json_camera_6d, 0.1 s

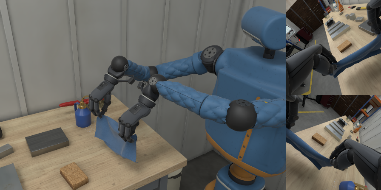R -174 78 1093, -4 89 45, -77 26 -58, 0, tips 17 44 121, 24 57 125, 6 57 124, -13 53 121. L -53 150 964, -6 88 48, 79 -25 56, 0, tips 17 -43 121, 24 -57 124, 6 -56 124, -13 -52 121. Camera 742, 3 -89 -45
{"right": {"position": [-0.174, 0.078, 1.093], "rotation": [0.634, 0.370, -0.679, -0.772, 0.256, -0.581], "gripper": 0.000, "thumb": [0.017, 0.044, 0.121], "index": [0.024, 0.057, 0.125], "middle": [0.006, 0.057, 0.124], "ring": [-0.013, 0.053, 0.121]}, "left": {"position": [-0.053, 0.150, 0.964], "rotation": [-0.614, -0.410, 0.675, 0.787, -0.250, 0.564], "gripper": 0.000, "thumb": [0.017, -0.043, 0.121], "index": [0.024, -0.057, 0.124], "middle": [0.006, -0.056, 0.124], "ring": [-0.013, -0.052, 0.121]}}

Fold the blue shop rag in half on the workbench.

{"right": {"position": [-0.148, 0.068, 1.114], "rotation": [0.630, 0.375, -0.680, -0.775, 0.263, -0.574], "gripper": 0.000, "thumb": [0.019, 0.055, 0.117], "index": [0.023, 0.046, 0.120], "middle": [0.006, 0.054, 0.122], "ring": [-0.013, 0.054, 0.121]}, "left": {"position": [-0.028, 0.142, 0.982], "rotation": [-0.611, -0.413, 0.676, 0.789, -0.251, 0.560], "gripper": 0.001, "thumb": [0.019, -0.055, 0.117], "index": [0.023, -0.048, 0.121], "middle": [0.006, -0.054, 0.122], "ring": [-0.013, -0.053, 0.121]}}
